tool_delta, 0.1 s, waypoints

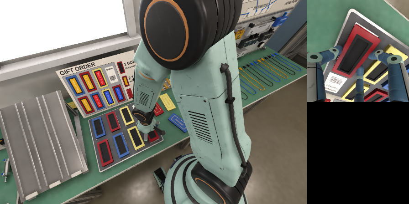R -31 662 251, 1 100 2, -89 2 -45, 54, tips 0 -46 147, 23 20 144, -21 19 144. Base. Head -28 56. Camera 1516, 0 83 56, 100 0 0

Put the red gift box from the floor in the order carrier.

R500500500500500500505t500497500i501500500m497501500 B500500500 E501500
